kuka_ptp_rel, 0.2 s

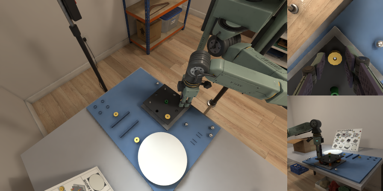R joints -73 94 71 135 74 101 161, 544 30 88, 0 0 -100, 72 70 0, 35. Torso joints 555. Base. Camera 894 138 666, -34 -40 -85, -71 70 -4

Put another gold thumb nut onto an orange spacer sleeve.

PTP_REL {A1 0.27, A2 0.88, A3 -1.41, A4 -0.57, A5 -1.55, A6 0.47, A7 -1.07}
